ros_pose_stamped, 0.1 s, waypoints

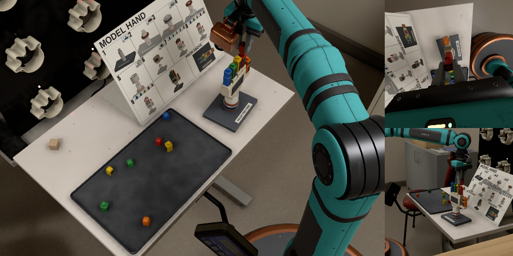R 426 -452 249, -1 0 -100, -99 13 1, 18. Camera 155 405 1089, 26 -52 -81, -90 -44 -1
pose: {position: {x: 0.4256, y: -0.4523, z: 0.2493}, orientation: {x: 0.660, y: -0.751, z: -0.003, w: 0.002}}
gripper: {position: 0.0185}

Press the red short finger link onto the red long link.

pose: {position: {x: 0.4256, y: -0.4523, z: 0.2453}, orientation: {x: 0.662, y: -0.750, z: -0.003, w: 0.001}}
gripper: {position: 0.0104}
